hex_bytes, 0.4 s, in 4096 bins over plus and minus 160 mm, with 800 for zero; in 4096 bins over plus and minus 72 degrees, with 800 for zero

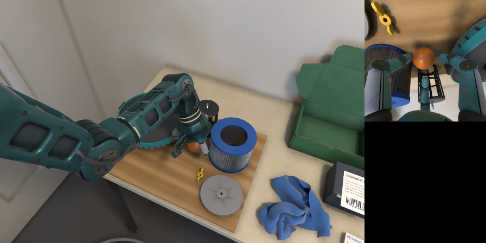R 38 674 479, 9 95 31, -46 -24 85, 67, tips 0 -42 153, 36 21 153, -36 21 152. Base. Camera 747, -1 78 63, 100 1 0

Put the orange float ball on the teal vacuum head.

8497B09148008008008C5800800800800800800800800800800800800
